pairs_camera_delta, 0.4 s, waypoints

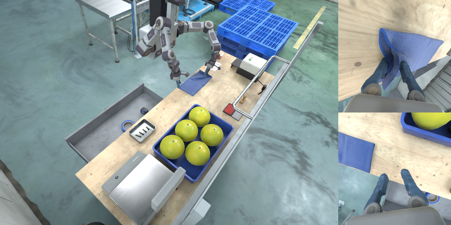R 73 -209 1406, 24 64 73, -12 77 -63, 28. L 337 -358 1758, -42 84 35, -47 12 -87, 21. Base. Camera 2069, 7 -61 -79

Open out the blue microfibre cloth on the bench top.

R: position x=+29 y=-27 z=+95 rotation rx=-0.6 ry=-9.5 rz=-0.2 | L: position x=+22 y=-41 z=-6 rotation rx=+0.4 ry=+3.3 rz=+0.8 grip=+5 | base forward=+0 left=+0 turn_left=+0.0
